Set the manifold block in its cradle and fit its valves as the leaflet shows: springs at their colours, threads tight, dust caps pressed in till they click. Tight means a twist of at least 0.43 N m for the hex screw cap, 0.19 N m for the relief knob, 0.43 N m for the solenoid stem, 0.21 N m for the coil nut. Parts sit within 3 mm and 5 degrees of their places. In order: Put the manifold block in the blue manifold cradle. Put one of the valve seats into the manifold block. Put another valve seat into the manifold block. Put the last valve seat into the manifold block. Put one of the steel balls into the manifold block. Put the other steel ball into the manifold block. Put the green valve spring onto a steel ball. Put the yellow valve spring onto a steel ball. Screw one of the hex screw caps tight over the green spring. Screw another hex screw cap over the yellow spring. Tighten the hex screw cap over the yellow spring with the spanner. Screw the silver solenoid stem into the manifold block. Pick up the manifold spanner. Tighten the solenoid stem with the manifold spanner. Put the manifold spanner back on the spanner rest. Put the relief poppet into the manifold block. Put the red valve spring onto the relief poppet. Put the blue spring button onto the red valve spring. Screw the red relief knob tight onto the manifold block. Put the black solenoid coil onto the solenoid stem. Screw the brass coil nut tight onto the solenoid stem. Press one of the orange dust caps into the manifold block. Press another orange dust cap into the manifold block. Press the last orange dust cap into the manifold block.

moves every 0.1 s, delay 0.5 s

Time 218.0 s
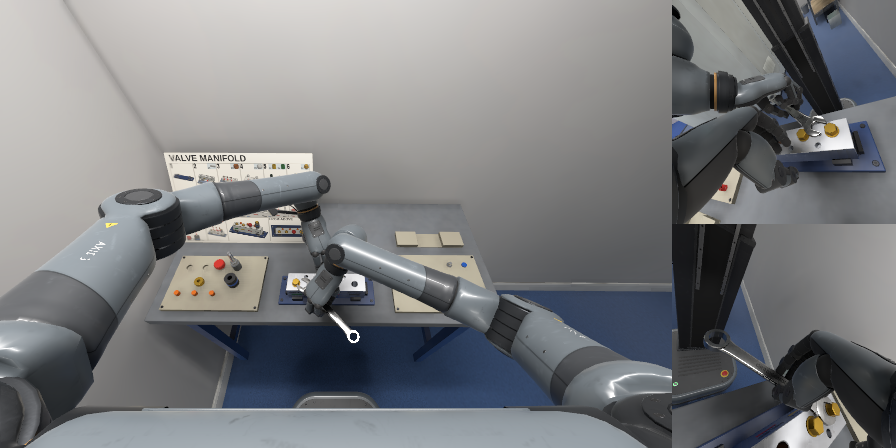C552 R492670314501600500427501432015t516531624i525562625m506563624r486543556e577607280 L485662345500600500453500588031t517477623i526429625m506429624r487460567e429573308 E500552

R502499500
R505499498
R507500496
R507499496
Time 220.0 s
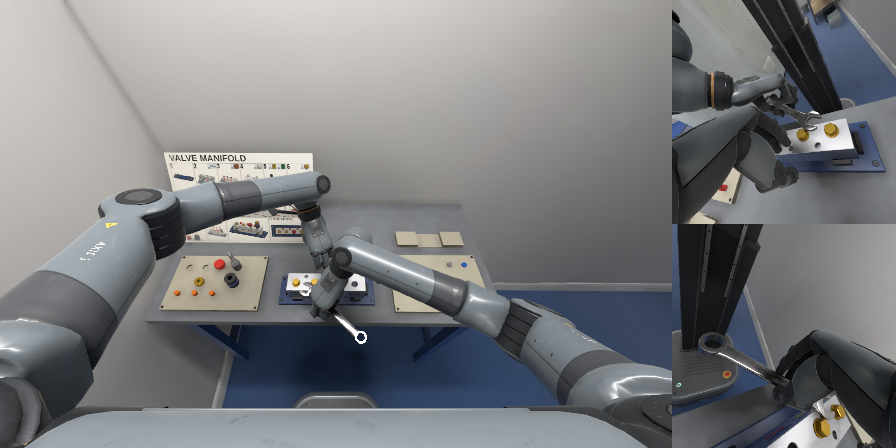C552 R495670312500600500427501432015t516531624i525562625m506564624r486543556e580607278 L485662345500600500453500588031t517477623i526429625m506429624r487460567e430573308 E500552

R495499497499507499500
R495499497499507499500
R495499498499506499500
R496500499
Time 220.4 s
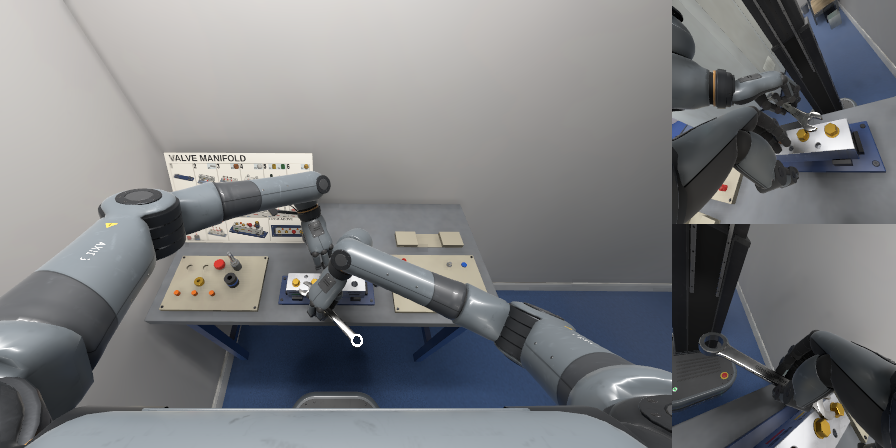C552 R494669311501600499422501438015t516531624i525562625m506564624r486543556e580608277 L485662345500600500453500588031t517477623i526429625m506429624r487460567e429573308 E500552

R497500501
R497499503500501500500
R497499504
R497500503
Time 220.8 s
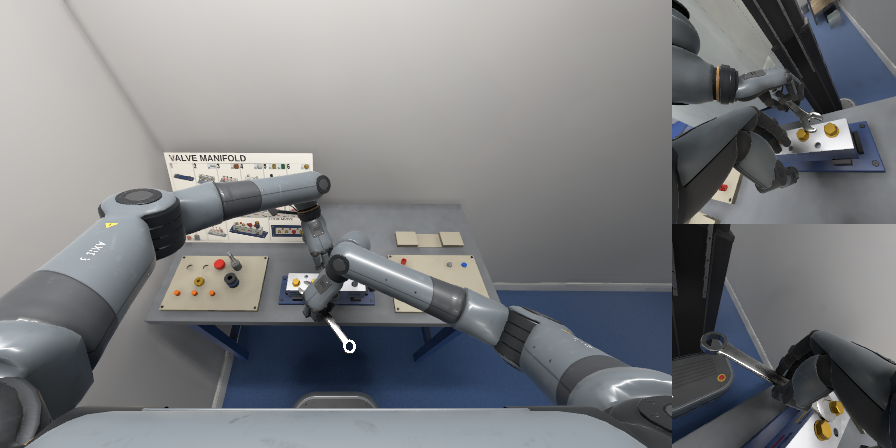C552 R492669310502600498417501444015t517531624i525562625m506563624r486543556e580609276 L485662345500600500453500588031t517477623i526429625m506429624r487460567e430573308 E500552

R497499503
R496499502t503519494m500491497
R497499502
R497499503
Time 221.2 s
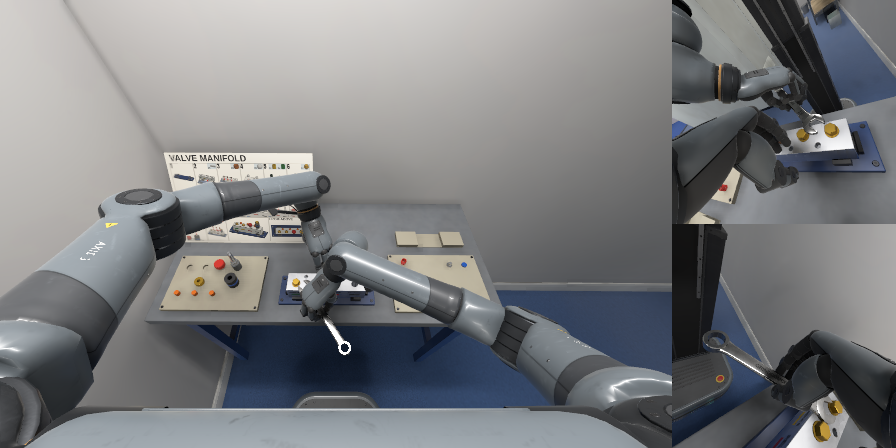C552 R490669310503600497415501447015t518531624i525562625m506563624r486543556e578609276 L485662345500600500453500588031t517477623i526429625m506429624r487460567e430573308 E500552

R498499503
hold
hold
R501499500t501519494
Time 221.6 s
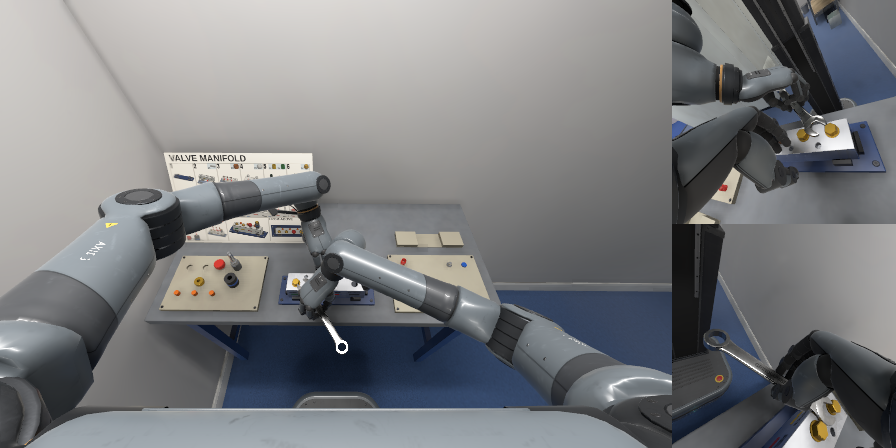C552 R488669311503600496415501447015t518531624i525562625m506563624r486543556e577609277 L485662345500600500453500588031t517477623i526429625m506429624r487460567e429573308 E500552

R504499498
R506499497
R506499495
hold
R502500498
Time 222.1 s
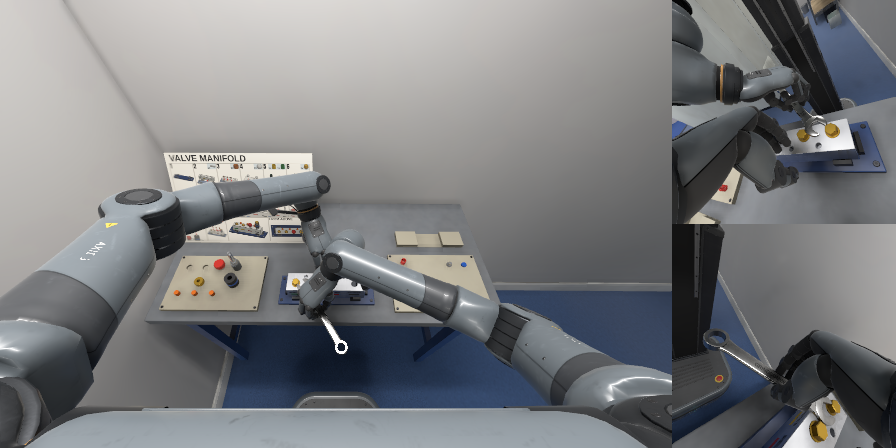C552 R488669311503600496415501447015t519531624i525562625m506563624r486543556e576609278 L485662345500600500453500588031t517477623i526429625m506429624r487460567e429573308 E500552

hold
hold
R503499498
R506498496
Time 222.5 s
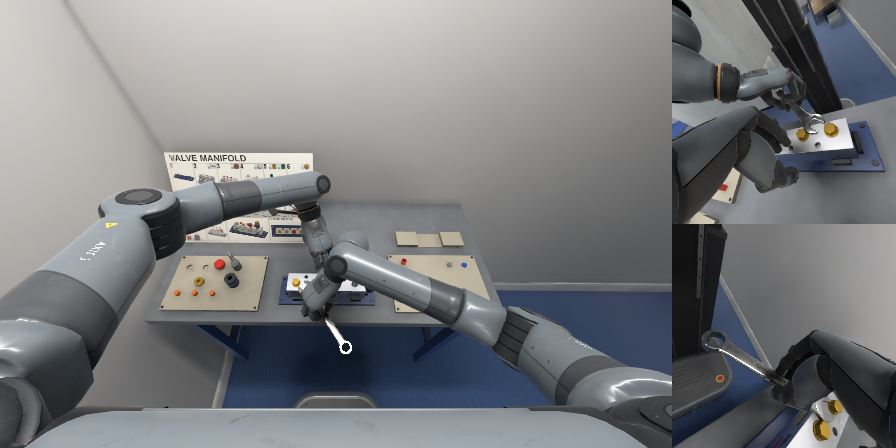C552 R490669310503600497415501447015t517531624i525562625m506563625r486543556e579609276 L485662345500600500453500588031t517477623i526429625m506429624r487460567e430573308 E500552

R505498496
R502499498
hold
hold
hold
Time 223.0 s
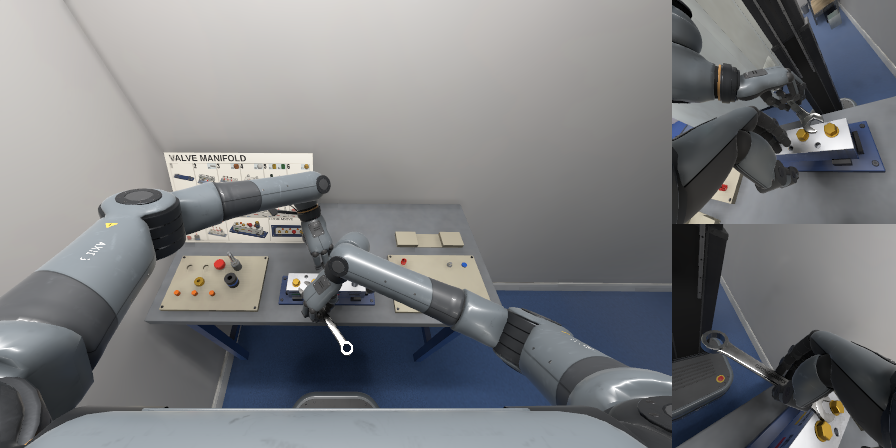C552 R491669309503600497415501447015t517531624i525562625m506563625r486543556e580609275 L485662345500600500453500588031t517477623i526429625m506429624r487460567e430573308 E500552

hold
R496499502500500501500
R492499504501500501500
R492499505501501501500
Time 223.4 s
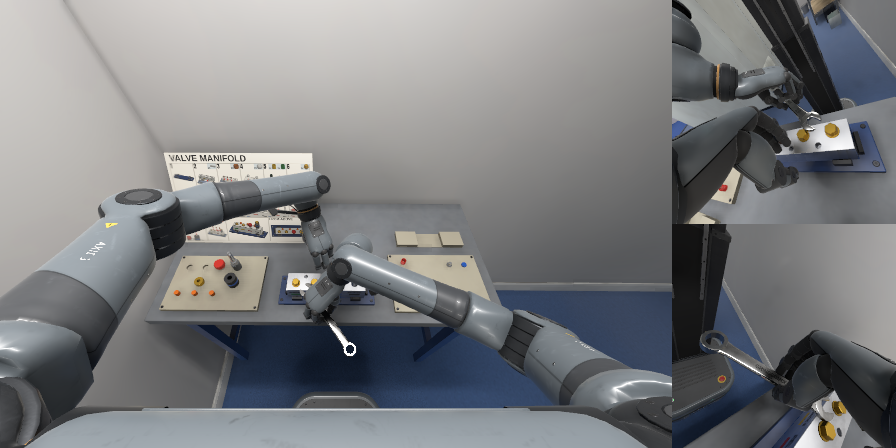C552 R492669308503600497415501447015t516531624i525562625m506563625r486543556e581609275 L485662345500600500453500588031t517477623i526429625m506429624r487460567e429573308 E500552

R494499504
R496499503
R496499502
R497499502
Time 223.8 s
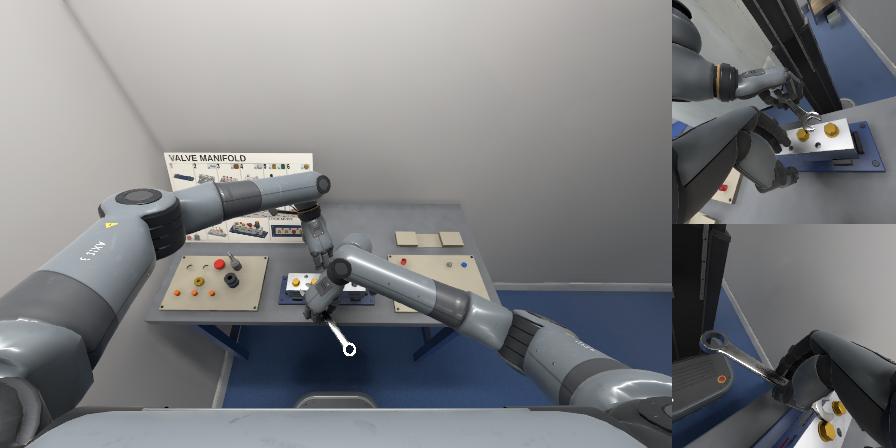C552 R492669308503600497415501447015t516531624i525562625m506563625r486543556e580609275 L485662345500600500453500588031t517477623i526429625m506429624r487460567e430573308 E500552

R497499502
R496499503
R496499504
R496499504
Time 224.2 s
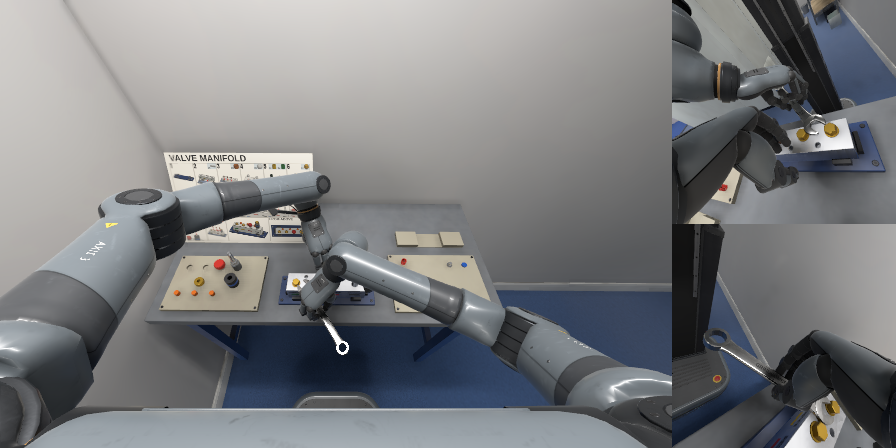C552 R489669310502600497415500448015t517531624i525562625m506563625r486543556e578610276 L485662345500600500453500588031t517477623i526429625m506429624r487460567e430573308 E500552

hold
Rt500519494m500491496
hold
hold
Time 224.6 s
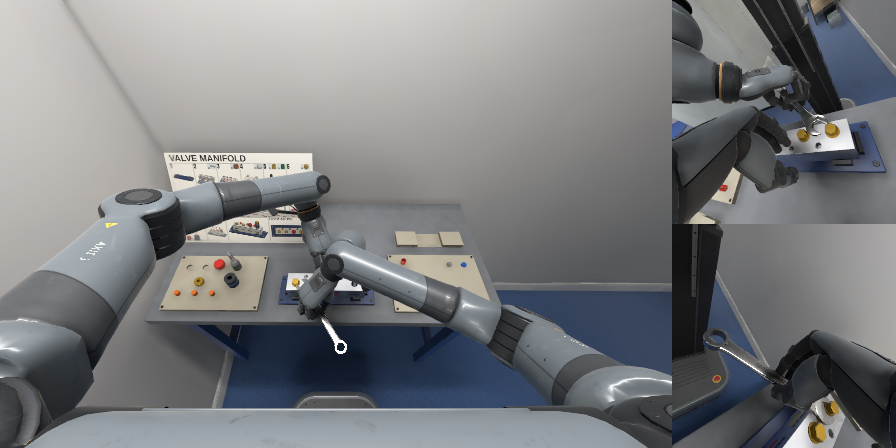C552 R488669311502600497415500447015t518531624i525562625m506563625r486543556e577610277 L485662345500600500453500588031t517477623i526429625m506429624r487460567e429573308 E500552

R500498501
R503498499
R505499498
R506500496
hold
